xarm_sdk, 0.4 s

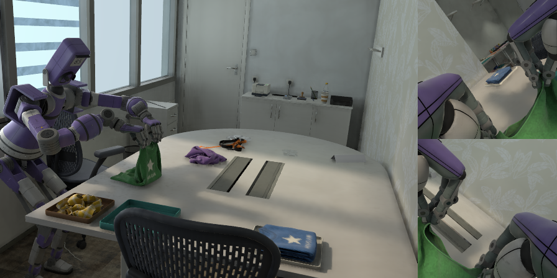R 645 -59 202, 41 11 -91, 87 24 42, 0, tips 14 39 125, 23 50 125, 4 51 125, -12 46 122. L 658 56 203, 37 -22 -90, -78 46 -43, 0, tips 13 -40 124, 18 -50 125, 5 -49 125, -13 -47 121. Base. Camera 1519 -1871 782, -28 93 -26, 95 30 6
right.set_servo_cartesian([645.1, -59.2, 202.4, 155.0, -0.2, 105.3])
right.set_gripper_position(0)
right.move_thumb(14.2, 39.4, 125.2)
right.move_index(23.3, 49.7, 125.5)
right.move_middle(4.4, 50.7, 125.1)
right.move_ring(-12.3, 46.5, 121.8)
left.set_servo_cartesian([658.3, 56.0, 202.8, -154.6, -0.1, -121.0])
left.set_gripper_position(0)
left.move_thumb(12.6, -40.1, 124.4)
left.move_index(17.9, -49.8, 125.2)
left.move_middle(4.6, -49.1, 125.3)
left.move_ring(-12.6, -46.8, 121.4)
base.move(0.0, 0.0, 0.0)

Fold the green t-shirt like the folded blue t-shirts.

right.set_servo_cartesian([617.1, -55.5, 191.6, 152.5, -0.2, 105.4])
right.move_thumb(17.8, 66.2, 113.7)
right.move_index(19.0, 34.4, 119.0)
right.move_middle(4.7, 44.4, 122.2)
left.set_servo_cartesian([630.5, 59.3, 192.2, -152.3, 0.1, -120.9])
left.move_thumb(17.8, -64.5, 113.9)
left.move_index(19.5, -35.4, 119.2)
left.move_middle(4.8, -42.7, 122.0)
left.move_ring(-12.6, -47.2, 121.6)
base.move(-0.2, 0.0, 0.0)
